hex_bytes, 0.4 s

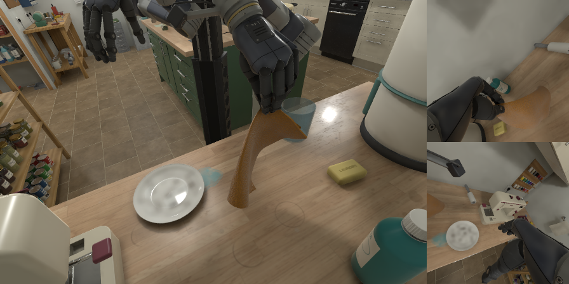R -208 121 495, 0 100 0, -33 0 -94, 96, tips 15 -12 123, 21 106 124, 4 106 125, -13 107 122, -28 104 102. L 76 204 333, 18 98 -2, -38 8 92, 1, tips 14 -37 126, 22 -52 126, 9 -54 128, -11 -42 119, -28 -49 109. Camera 487, -7 65 76, 99 10 0

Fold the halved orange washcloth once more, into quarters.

8008008008008008000008008008008008008008008008008008008008008008005CA7758AC829756587FFF800800800800800800800800800800800800800800800
